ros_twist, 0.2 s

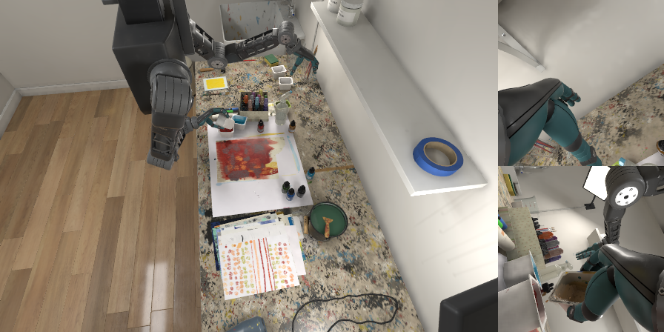R 208 98 119, 87 -32 -38, 49 54 69, 50, tips 15 11 124, 21 76 125, 4 76 125, -12 75 122. L 628 173 300, 1 -1 -100, -100 9 -1, 96, tips 15 12 123, 21 -106 124, 4 -106 125, -13 -107 122. Base. Camera 142 -871 1125, 11 55 -83, 98 -20 0

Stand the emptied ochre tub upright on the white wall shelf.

right_twist: {linear: {x: 0.003, y: -0.002, z: 0.000}, angular: {x: 0.04, y: 0.02, z: 0.00}}
right_gripper: {position: 0.035}
right_thumb: {thumb_x: 0.000, thumb_y: 0.000, thumb_z: 0.000}
right_index: {index_x: 0.000, index_y: 0.000, index_z: 0.000}
right_middle: {middle_x: 0.000, middle_y: 0.000, middle_z: 0.000}
right_ring: {ring_x: 0.000, ring_y: 0.000, ring_z: 0.000}
left_twist: {linear: {x: 0.000, y: 0.000, z: 0.000}, angular: {x: 0.00, y: 0.00, z: 0.00}}
left_gripper: {position: 0.096}
left_thumb: {thumb_x: 0.000, thumb_y: 0.000, thumb_z: 0.000}
left_index: {index_x: 0.000, index_y: 0.000, index_z: 0.000}
left_middle: {middle_x: 0.000, middle_y: 0.000, middle_z: 0.000}
left_ring: {ring_x: 0.000, ring_y: 0.000, ring_z: 0.000}
cmd_vel: {linear: {x: 0.000, y: 0.000}, angular: {z: 0.00}}
